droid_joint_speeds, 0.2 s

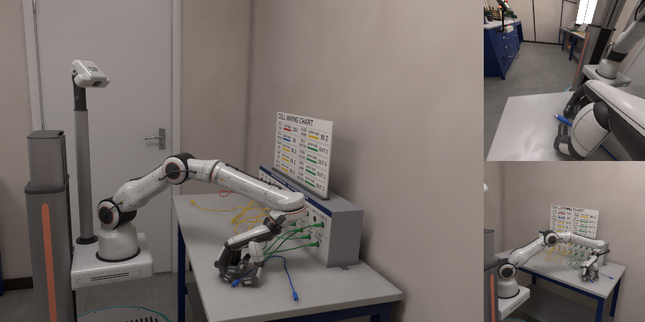R joints 44 48 57 -82 143 124, 373 -507 2, -26 -34 -90, -80 61 1, 9, tips 24 45 154, 25 88 156, 9 61 105, -14 57 93, -31 56 85. Torso joints 283. Base. Camera 16 -1390 573, 37 91 -20, 93 -37 4

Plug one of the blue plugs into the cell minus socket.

[0.00, 0.02, 0.03, 0.09, -0.10, 0.10, 0.94, 0.000, 0.000, 0.000, 0.000, 0.000, 0.000, 0.000, 0.000, 0.000, 0.000, 0.000, 0.000, 0.000, 0.000, 0.000, 0.000, 0.000, 0.000, 0.00]
